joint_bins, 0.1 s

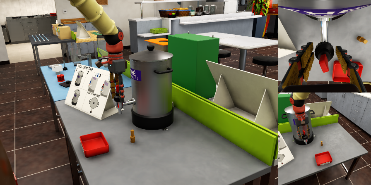R joints -18 46 25 61 0 47 30, 729 223 171, 1 1 -100, -21 -98 -1, 54. Torso joints 316. Base. Camera 125 -663 583, 59 72 -35, 76 -65 -4

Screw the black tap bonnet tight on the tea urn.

128 128 128 128 129 129 89 104 128 128 128 128
